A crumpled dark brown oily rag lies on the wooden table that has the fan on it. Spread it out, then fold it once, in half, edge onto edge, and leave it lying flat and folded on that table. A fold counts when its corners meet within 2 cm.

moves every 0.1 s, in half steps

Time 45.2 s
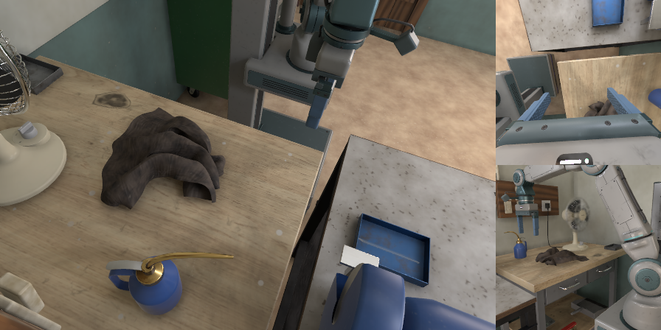C553 R538597360500600501462500407110e560532445

R500500500500500500494
R487508502499492502500
R466522505501482504492
R449536508500472506500
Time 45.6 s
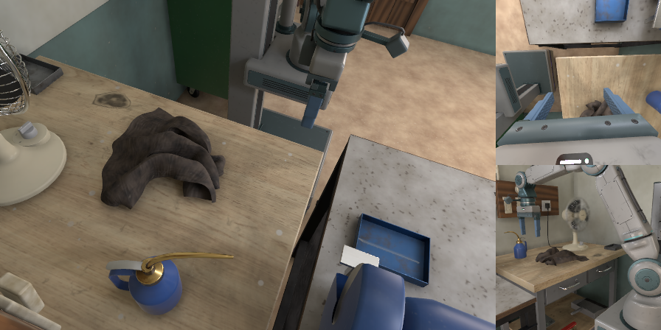C553 R534600361498600501470500405096e559532445

R438544508499466508492
R435546509499464510500
R433546511499464510492
R433546511499464510500
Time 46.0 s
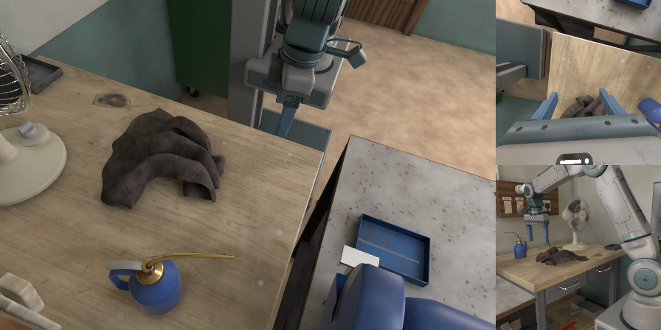C553 R521609363492600498496498400080e555533445

R431546510499462510492
R434546509499462510500
R434546509499464510492
R434546509499464510500
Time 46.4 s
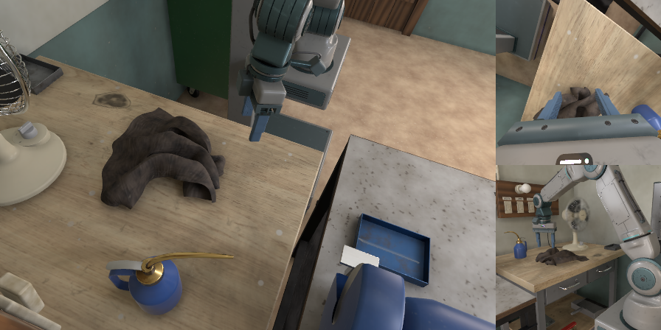C553 R507619365486599495522498403064e551534444

R433546511501464511496
R440540509499468510500
R453532507499474508500
R471520505499482504500
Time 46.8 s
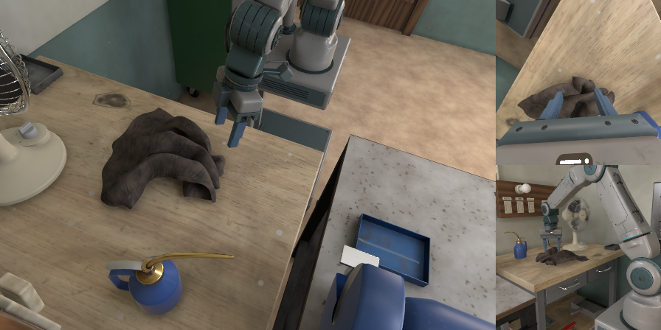C553 R495627367481598491543500410060e546536443

hold
hold
hold
R500500500
hold
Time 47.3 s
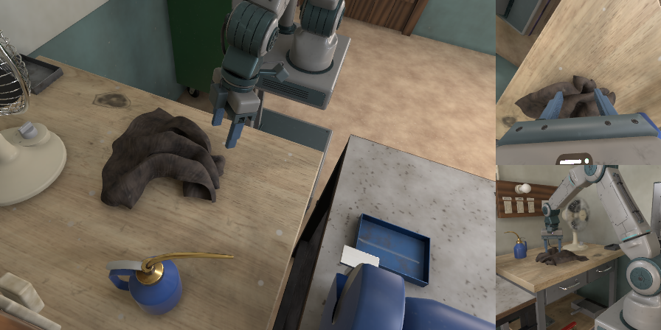C553 R494627367482598490545500410060e545536443

R498506499
R498526493
R496548488
R494564485
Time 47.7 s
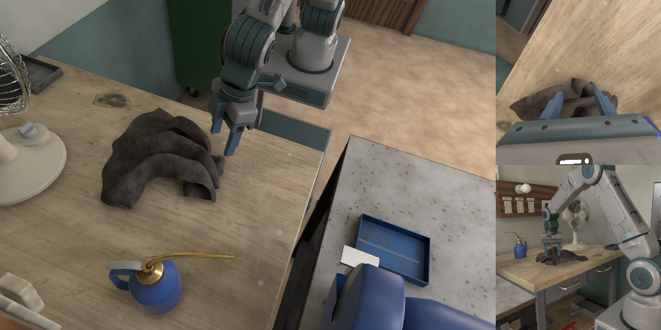C553 R494634365482598491544500410060e544537440

R493570485
R494566487
R495556490500502500500
R498540495
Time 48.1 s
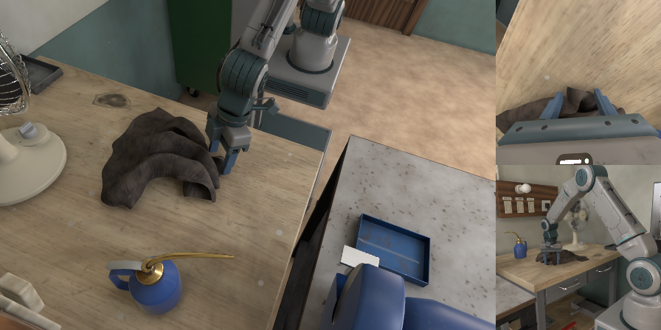C553 R493647363482598491544500410060e541543433

R499530497
R500516500
R500518500500500500490
R500518500500500500490
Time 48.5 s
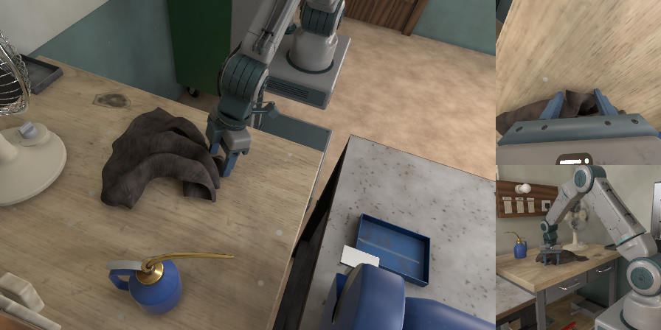C553 R492647363481598491544501410054e541544432

R500518500498500499490
R501518498498500499490
R501518498499500497490
R502518494499500497490
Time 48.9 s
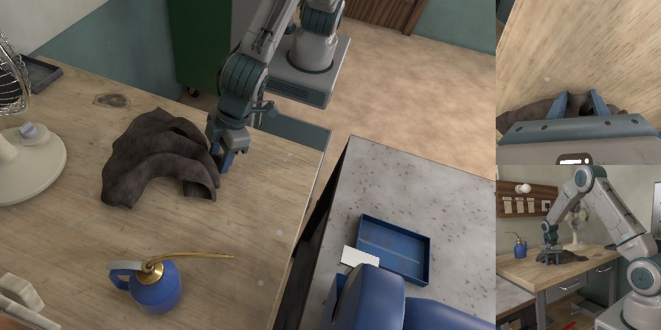C553 R492647363481598492543501410039e541544432

R502518494498500499490
R502518494498498499490
R502518494498498499490
R501518496498500499490
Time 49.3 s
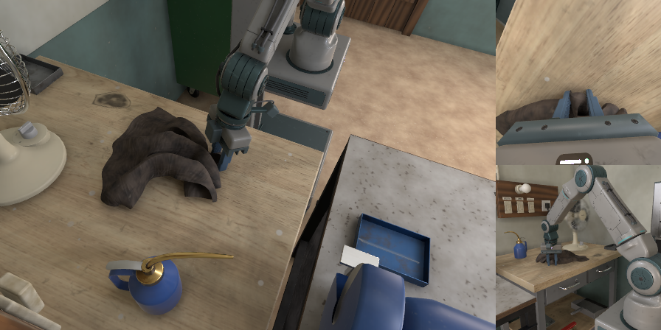C553 R492647363481598491544501410024e541544432

R502518494498500499490
R502518494499500497490
R503518492499500497490
R501518496498500499493
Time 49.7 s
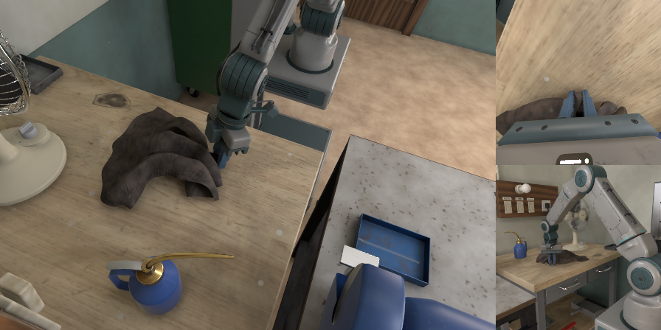C553 R492647363481598492544501410010e541544432

R501518496498500499493
R503518492498500499495
R503518492499500497495
hold
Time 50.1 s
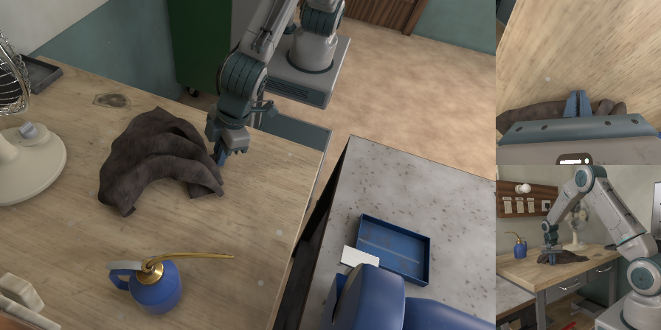C553 R492648364481598492543501410004e541544432

hold
hold
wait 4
R518496502
R533474514
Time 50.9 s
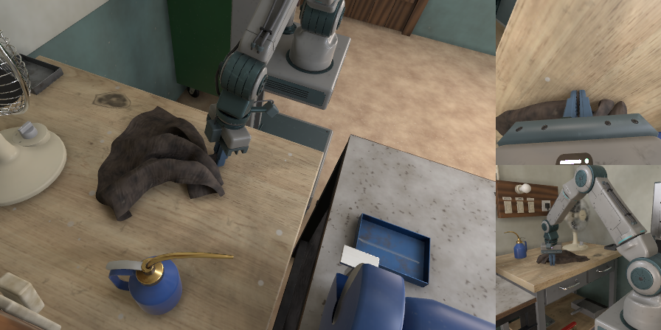C553 R493647363482598491544500410004e541543433

R545452530
R550444538
R563456545503500497490
R575472553504500493500
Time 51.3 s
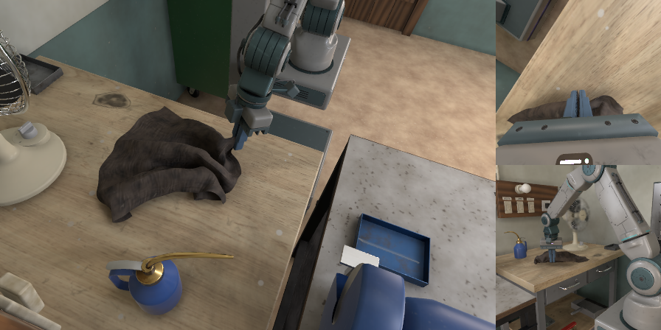C553 R504638371482598491544500410004e548535443

R577492558505500491500
R572508554505500491500
R564524547
R558534539
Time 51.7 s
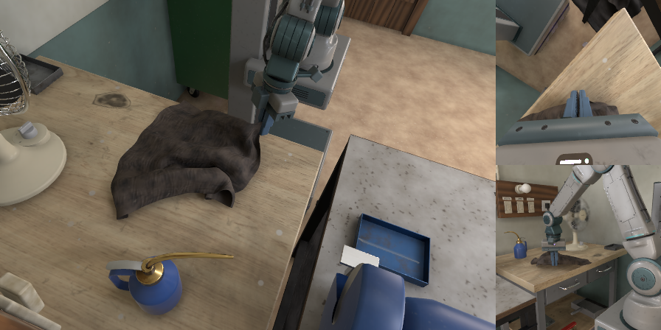C553 R519639382487599493544500410004e554530452

R548536533
R537532528
R522520516
hold
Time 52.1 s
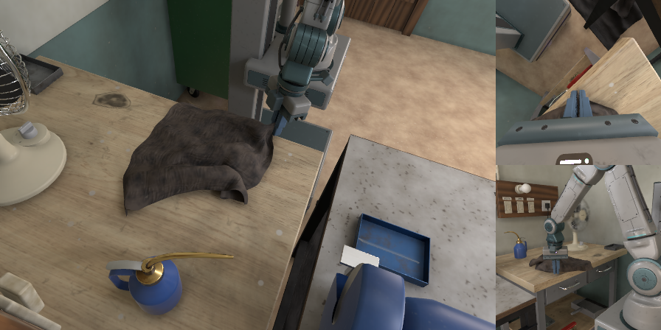C553 R527645387487599494544500410004e556529453

hold
hold
hold
hold
hold
